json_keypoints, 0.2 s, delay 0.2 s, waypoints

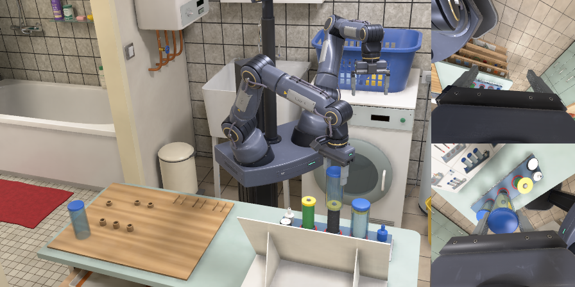R 539 -121 258, 0 0 -100, -99 -15 0, 57. L 248 281 353, 16 -11 -98, 56 83 0, 110. Base. Camera 1595 -1024 1125, -80 37 -47, 46 89 -8
{"right": {"points": [539.3, -121.3, 377.8, 577.3, -115.5, 257.8, 501.2, -126.7, 257.9]}, "left": {"points": [228.0, 294.6, 470.2, 284.4, 334.7, 352.6, 211.1, 227.3, 352.7]}, "base": [0.0, 0.0, 0.000]}

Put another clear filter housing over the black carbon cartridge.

{"right": {"points": [539.1, -120.8, 361.8, 570.6, -109.5, 241.7, 506.8, -132.0, 241.9]}, "left": {"points": [227.9, 293.5, 470.5, 283.5, 334.7, 352.8, 211.5, 226.4, 352.8]}, "base": [0.0, 0.1, 0.000]}
